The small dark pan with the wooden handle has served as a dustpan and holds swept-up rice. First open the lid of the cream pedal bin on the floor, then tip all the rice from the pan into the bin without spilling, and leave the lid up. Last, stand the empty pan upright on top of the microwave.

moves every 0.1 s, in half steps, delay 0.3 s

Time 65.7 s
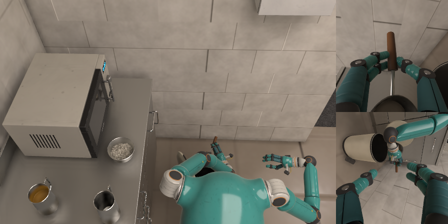C552 R640924483413543524459410511059t500461646i512538647m488538647e676908396 L568954532468509594507599492011t500516645i512487647m488489646e541890469

L501496498502500507500
L502496499502500507500m500517492
L502496499504500507500
L502494499504500507500
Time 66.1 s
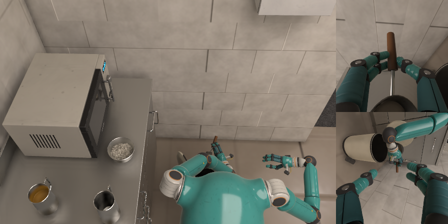C552 R640924483413543524459410511059t500461646i512538647m488538647e676908396 L568953532468506594503600494011t500516645i512487647m488489646e541891468

L502494499502500507500
L502496499502500507500
L501496498502500507500
L502496499502500507500
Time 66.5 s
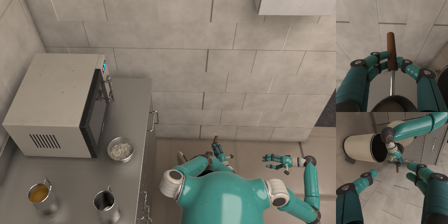C552 R640924483413543524459410511059t500461646i512538647m488538647e676908396 L569952532468501595497600498011t500516645i512487647m488489646e543893466

L502496501502500507500
L502496499502500507500
L502494501502500507500
L502494499502500509500
